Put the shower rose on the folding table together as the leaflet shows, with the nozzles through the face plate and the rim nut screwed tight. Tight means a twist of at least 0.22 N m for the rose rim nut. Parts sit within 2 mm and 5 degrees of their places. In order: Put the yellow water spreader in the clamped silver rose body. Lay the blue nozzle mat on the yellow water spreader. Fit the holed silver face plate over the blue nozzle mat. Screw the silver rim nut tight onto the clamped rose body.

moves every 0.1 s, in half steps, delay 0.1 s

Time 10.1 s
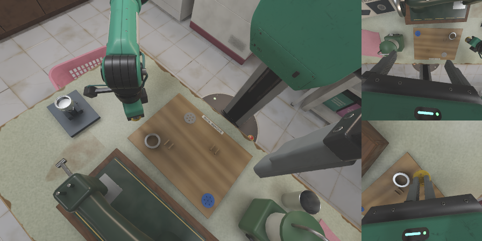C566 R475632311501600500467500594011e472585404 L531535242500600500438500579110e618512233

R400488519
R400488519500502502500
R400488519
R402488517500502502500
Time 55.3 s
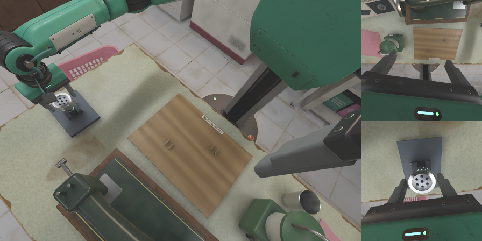C566 R417635320500600500444500417068e473586396 L531535242500600500438500579110e618512233

R500498502502388500500
R502498502500390500500
R502498504500390500500
R502498504502390500500
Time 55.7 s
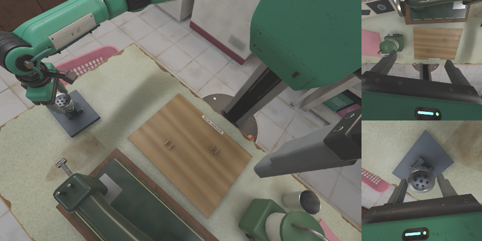C566 R417635319500600500523500403068e473584396 L531535242500600500438500579110e618512233

R500498502502390500500
R500498502500390500500
R502498502500388498500
R502500504502390498500
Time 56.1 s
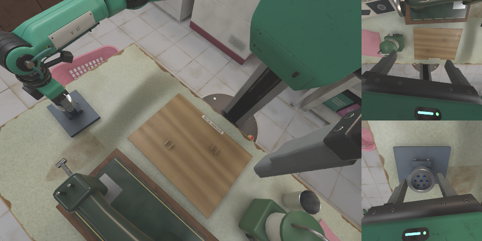C566 R417635319500600500587500451068e472582396 L531535242500600500438500579110e618512233

R502500502502390500500
R502498502500390500500
R502496504500390500500
R500498504502390500500
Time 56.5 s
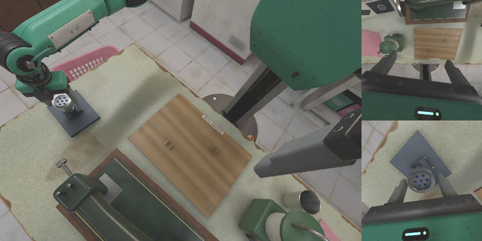C566 R417635319500600500595500531068e472581396 L531535242500600500438500579110e618512233

R500498502502390500500
R502498502502390498500
R502498504502390498500
R502500504500388500500
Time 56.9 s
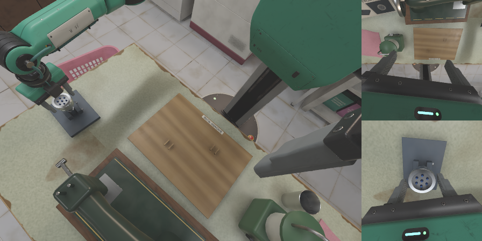C566 R417635320500600500542500591068e472579396 L531535242500600500438500579110e618512233

R502498502500394500500
R502498502500416500500
R502498500500444500500
R502498502500472500500
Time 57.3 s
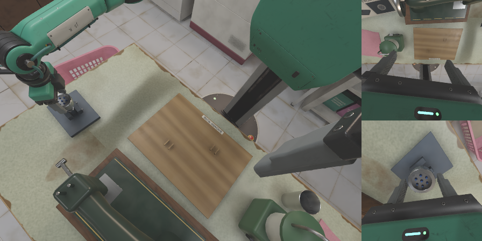C566 R417635320500600500468500595068e472578397 L531535242500600500438500579110e618512233

R502498502
hold
R502500504500500500460
R502498502500500500460
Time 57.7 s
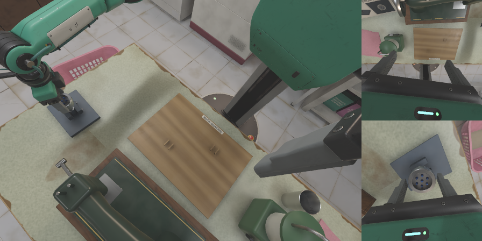C566 R417635320500600500457500590068e472578397 L531535242500600500438500579110e618512233

R502498502500500500460
R502498502500500500490
R502498502500500500490
R502498502500500500490
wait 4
R502498502500546500500
R502498502498592500500
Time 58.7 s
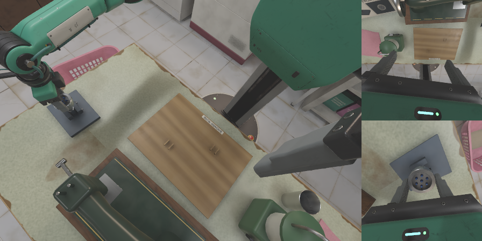C566 R417635320500600500457500590057e472578397 L531535242500600500438500579110e618512233

R502498502498608500500
R502498502498610500500
R502498502498610502500e504514488
R502498502498610502500
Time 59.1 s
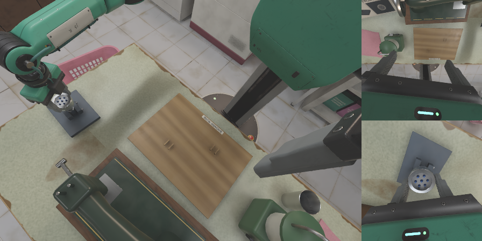C566 R417635320500600501530499596057e472579396 L531535242500600500438500579110e618512233

R502498502496612502500
R502498502496610502500
R502498504496610502500
R502498504496610502500
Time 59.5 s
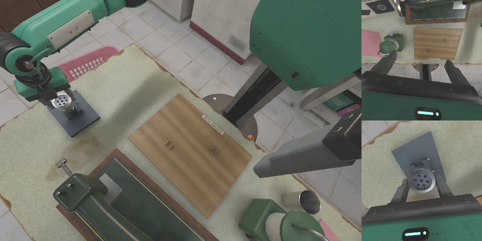C566 R417635319501600501590499543057e472581396 L531535242500600500438500579110e618512233

R502498504498610502500
R502498504498612502500
R504498504498610502500
R504498504500610502500
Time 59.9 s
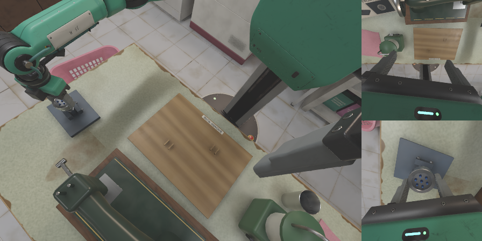C566 R417635319501600500593499462057e472582396 L531535242500600500438500579110e618512233

R504498504500610502500
R504498504500610502500
R504498502500610500500
R504498502500610500500
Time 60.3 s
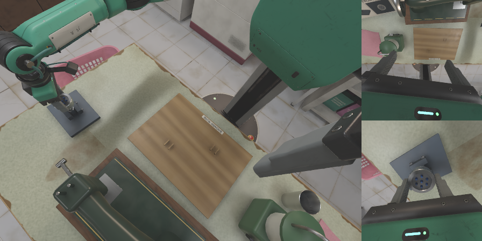C566 R417635320500600500535500406057e473584396 L531535242500600500438500579110e618512233

R504498502498612500500
R504498502498612500500
R504498502498610500500
R504498502496610500500
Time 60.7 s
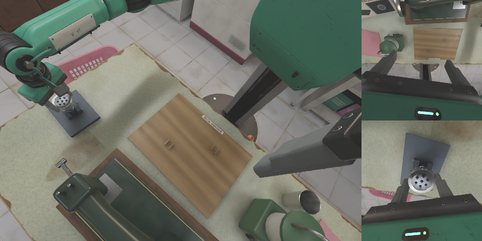C566 R417635320500600501454501411057e473585395 L531535242500600500438500579110e618512233

R504498502496610502500
R504498502498606502500
R502498502498584502500
R502498502498554502515
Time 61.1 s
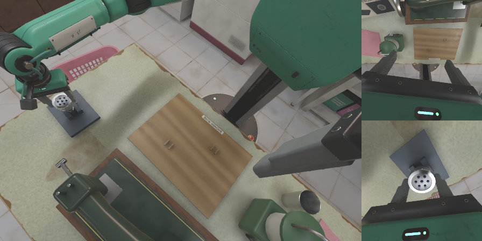C566 R417635320501600501404501472057e474586395 L531535242500600500438500579110e618512233

R502498502498528502511
hold
hold
R502500502500492502500
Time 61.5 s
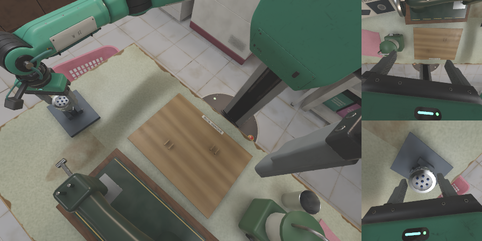C566 R417635320501600500400501498068e474587395 L531535242500600500438500579110e618512233

R502498502500454500500
R502498504500412500500
R500498504500394500500e500496490
R502498502500390500500
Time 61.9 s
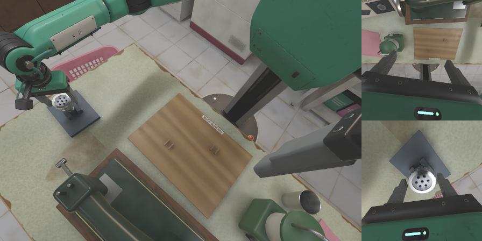C566 R417635320500600500406500465068e473586395 L531535242500600500438500579110e618513233

R502498500502390500500
R502498502502390500500
R502498502502390500500
R502498502500390500500
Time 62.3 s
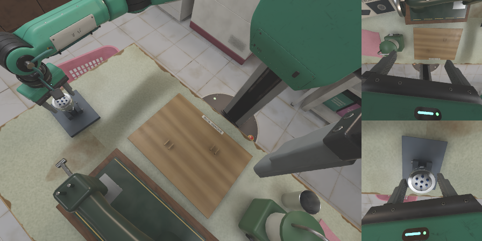C566 R417635320500600500462500408068e473585396 L531535242500600500438500579110e618512233

R502498502500388500500
R502498504502390500500
R502498504502390500500
R500498502502390500500
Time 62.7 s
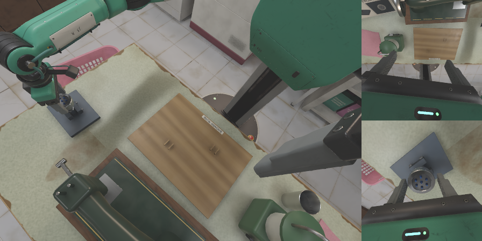C566 R417635320500600500543500410068e473583396 L531535242500600500438500579110e618512233

R500498502502390498500
R502498502500390498500
R502498504500390500500
R502500504500390500500
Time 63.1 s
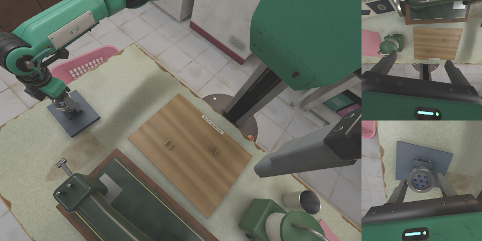C566 R417635319500600500595500470068e472581396 L531535242500600500438500579110e618512233

R502498502502390500500
R500498502502390500500
R502498502502390500500
R502498502502390498500
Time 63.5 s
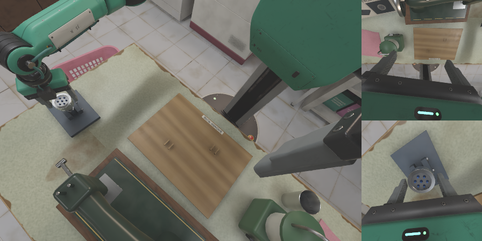C566 R417635320500600500587500550068e472580397 L531535242500600500438500579110e618512233

R502498502502390498500
R502500504500390500500e500502490
R502498504500390500500
R502498504502394500500
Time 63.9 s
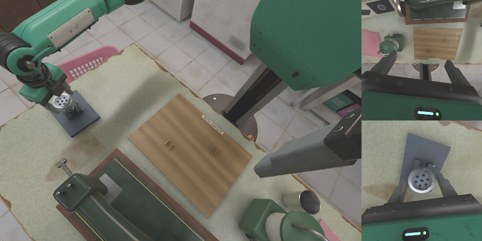C566 R417635320500600500522500598068e472579397 L531535242500600500438500579110e618512233

R502498502502416500500
R502498500500442500500
R500498502500472500500
R500498504500492500500
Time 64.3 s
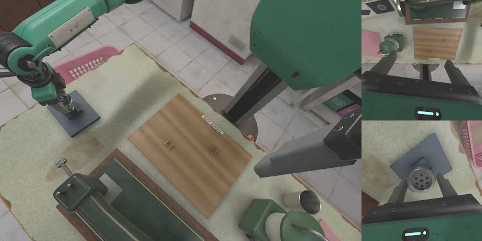C566 R417635320500600500460500592068e472578397 L531535242500600500438500579110e618512233

R502498502
R502498502500500500460
R502498502500500500460
R502500502500500500460
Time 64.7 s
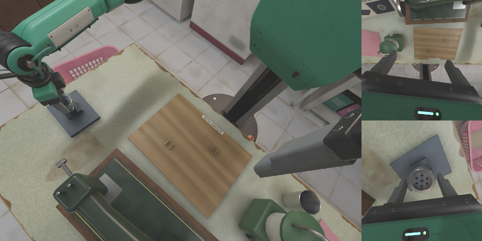C566 R417635320500600500456500590067e472578397 L531535242500600500438500579110e618512233

R502500502500500500490
R502500502500500500490
R502500502500500500490
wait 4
R502500502498546500500
R502500502498592500500
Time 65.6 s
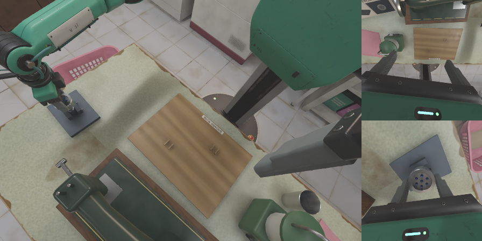C566 R417635320500600500456500590057e472578397 L531535242500600500438500579110e618512233

R502500502498610500500
R502500502496610500500
R502500502496610502500
R502500502496610502500
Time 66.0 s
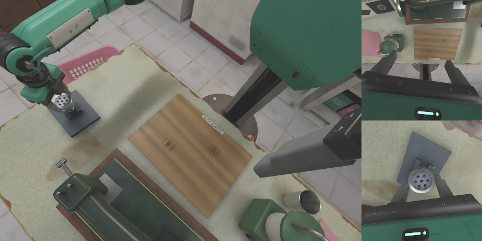C566 R417635320500600501530499596057e472579396 L531535242500600500438500579110e618512233

R502500502496610502500
R502500502496610502500
R502500502496612504500
R502500502496610504500e504516496
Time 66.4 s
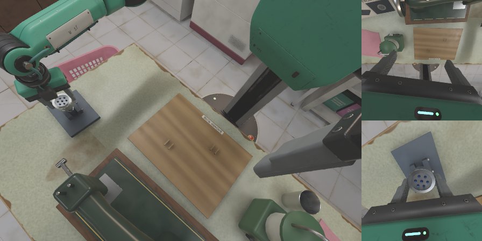C566 R417635320502600501590498543057e472580395 L531535242500600500438500579110e618512233

R502498502498610504500
R502498502498612504500
R502498504500610504500
R504498504500610504500
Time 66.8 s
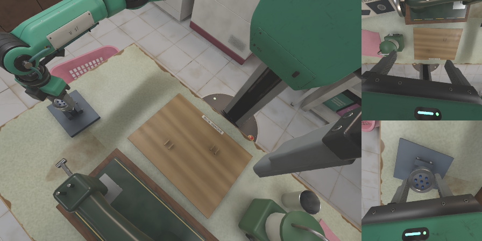C566 R417635320502600500593498462057e473582396 L531535242500600500438500579110e618512232

R504498504500610504500
R504498504500610502500
R504498502500610502500
R504498502500610500500
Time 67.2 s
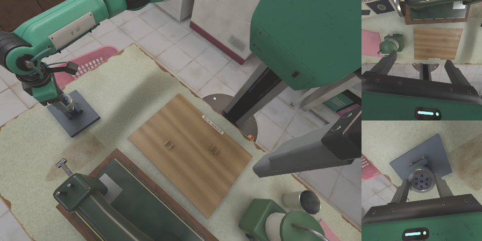C566 R417636320500600500535499406057e473584396 L531535242500600500438500579110e618512232

R504498502500610500500
R504498502498612500500
R504498502498610500500
R504498502498610502500
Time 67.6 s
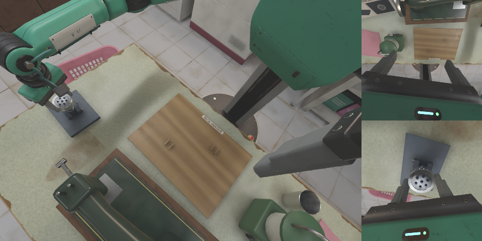C566 R417636320500600501454501411057e473585395 L531535242500600500438500579110e618512232

R504498502498610502500
R504498502496606502500
R504498502496584502500
R502498502498556502515
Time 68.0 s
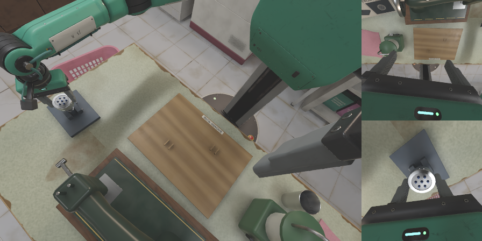C566 R417636320501600501404501472057e474587395 L531535242500600500438500579110e618512232

R502498502498528502511
R502498502
R500500502500500502500
R500500502500492502500
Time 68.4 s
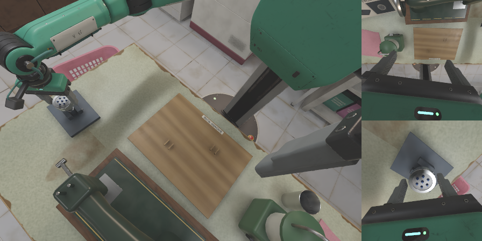C566 R417636320501600500400501498068e474587395 L531535242499600500438499579110e618512232

R502498502500456500500
R502498504500416500500
R502496502500396500500
R502498502502392500500
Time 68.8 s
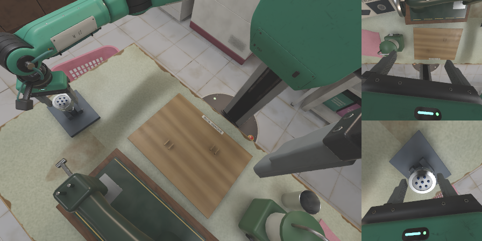C566 R417636320500600500406500466068e474587395 L531535242500600500438500579110e618512232

R502498502502392500500
R500498502502390500500
R502498502500392500500e500500488
R502498502500392500500
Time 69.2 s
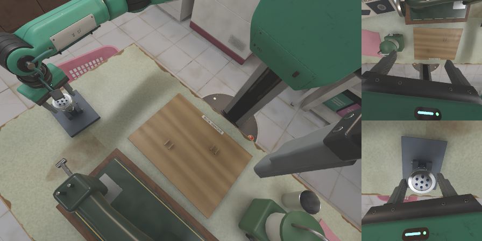C566 R417636320500600500460500408068e473584396 L531535242500600500438500579110e618512232

R502500504502392500500
R500498504502392500500
R502500504502392500500
R502498502500392500500
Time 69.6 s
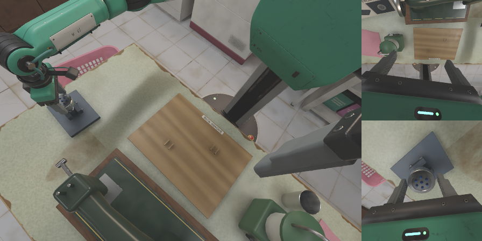C566 R417636320500600500539501408068e473584396 L531535242500600500438500579110e618512233

R502498502500390498500
R500498502502392498500
R502498502502394500500
R502498502500394500500
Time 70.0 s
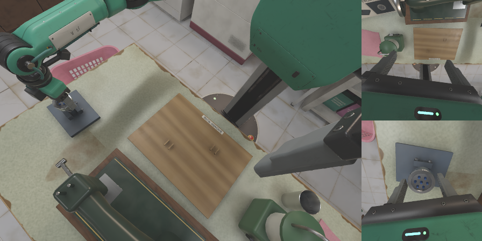C566 R417636320500600500594500465068e473582396 L531535242500600500438500579110e618512233

R502498504500392500500
R502498504500390500500
R502498502502392500500
R500498502502392500500
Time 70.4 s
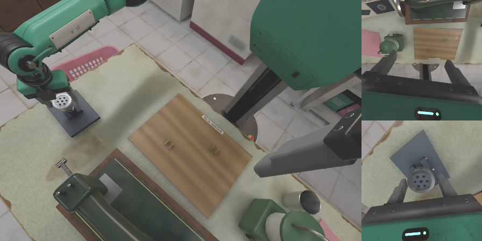C566 R417636320500600500590500544068e472581397 L531535242500600500438500579110e618512233

R502498502502394498500
R502498504502392498500
R502500502500392500500
R500500502500398500500
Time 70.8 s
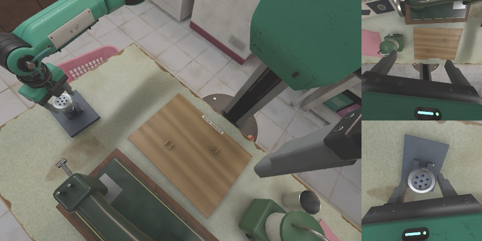C566 R417636320500600500530499595068e472579396 L531535242500600500438500579110e618512233

R502498502502420500500
R502498502502444500500
R502498504500472500500
hold
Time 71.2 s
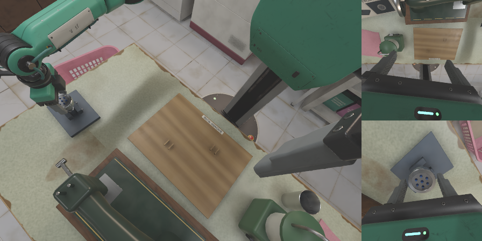C566 R417636320500600501470499595068e472578397 L531535242500600500438500579110e618512233

hold
R502498502500500500460
R502498502500500500460
R502498502500500500460
